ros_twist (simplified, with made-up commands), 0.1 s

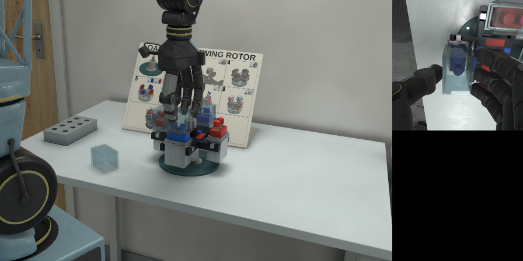R 523 40 179, 2 1 -100, 94 34 2, 41, tips 0 -33 175, 30 32 178, 0 32 178, -30 31 178. Base. Camera -213 -663 514, 70 61 -36, 67 -74 3

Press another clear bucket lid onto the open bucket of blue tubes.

twist: {linear: {x: 0.002, y: 0.000, z: -0.004}, angular: {x: 0.00, y: 0.00, z: 0.00}}
gripper: {position: 0.026}
thumb: {thumb_x: 0.000, thumb_y: 0.000, thumb_z: 0.000}
index: {index_x: 0.000, index_y: 0.000, index_z: 0.000}
middle: {middle_x: 0.000, middle_y: 0.000, middle_z: 0.000}
ring: {ring_x: 0.000, ring_y: 0.000, ring_z: 0.000}
cmd_vel: {linear: {x: 0.000, y: 0.000}, angular: {z: 0.00}}
